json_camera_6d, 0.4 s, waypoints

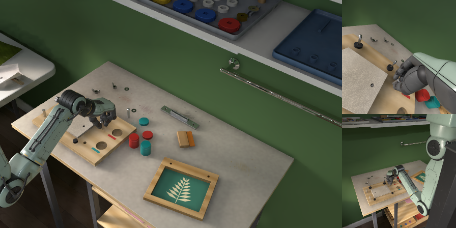R -277 36 1524, -1 68 73, 60 -58 55, 5, tips 20 43 149, 31 67 150, 8 66 150, -13 49 80. Base. Camera 1148, 5 -72 -69
{"arm": {"position": [-0.277, 0.036, 1.524], "rotation": [-0.803, -0.442, 0.399, 0.595, -0.582, 0.554], "gripper": 0.005, "thumb": [0.020, 0.043, 0.149], "index": [0.031, 0.067, 0.150], "middle": [0.008, 0.066, 0.150], "ring": [-0.013, 0.049, 0.080]}, "base": [0.000, 0.000, 0.000]}

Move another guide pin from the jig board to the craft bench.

{"arm": {"position": [-0.275, 0.021, 1.509], "rotation": [-0.798, -0.446, 0.405, 0.602, -0.579, 0.550], "gripper": 0.000, "thumb": [0.021, 0.054, 0.146], "index": [0.030, 0.062, 0.148], "middle": [0.008, 0.061, 0.147], "ring": [-0.013, 0.049, 0.074]}, "base": [0.000, 0.000, 0.000]}
